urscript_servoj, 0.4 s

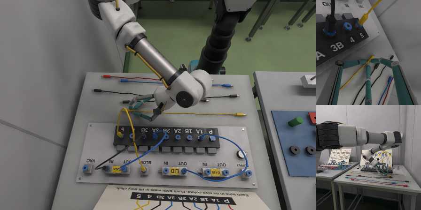R joints 94 57 -108 102 -124 110 20, 476 -474 24, -6 -73 -68, -89 -26 36, 16, tips 0 -14 200, 12 7 200, -12 7 200. Torso joints 304. Base. Camera 762 -381 654, -43 0 -90, 3 100 -1
servoj([1.6488, 0.9973, -1.8823, 1.7779, -2.1644, 1.9141, 0.3442])
rq_move(232)
set_thumb([0.000, -0.014, 0.200])
set_index([0.012, 0.007, 0.200])
set_middle([-0.012, 0.007, 0.200])
set_torso([0.304])
set_base([0.000, 0.000, 0.0000])

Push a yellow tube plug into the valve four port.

servoj([1.6367, 0.9975, -1.8828, 1.7649, -2.1663, 1.8948, 0.3381])
set_index([0.013, 0.007, 0.200])
set_base([0.000, 0.000, -0.0002])
